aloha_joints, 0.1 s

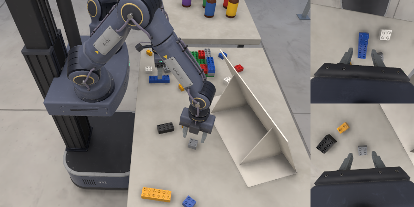R joints -6 38 -33 100 2 40 87, 453 -345 58, 0 1 -100, 94 -33 -1, 56. L joints -41 43 -6 121 -25 30 63, 321 9 58, 1 0 -100, -7 100 0, 55. Torso joints 456. Base. Camera 328 -894 851, -2 67 -75, 100 3 0
[-0.716, 0.752, -0.106, 2.108, -0.438, 0.531, 1.104, 0.50, -0.100, 0.668, -0.580, 1.746, 0.038, 0.691, 1.527, 0.51, 0.456, 0.000, 0.000, 0.000]

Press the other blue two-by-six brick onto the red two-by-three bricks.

[-0.716, 0.751, -0.105, 2.109, -0.437, 0.532, 1.103, 0.50, -0.100, 0.668, -0.580, 1.746, 0.038, 0.692, 1.527, 0.51, 0.456, 0.000, 0.000, 0.000]
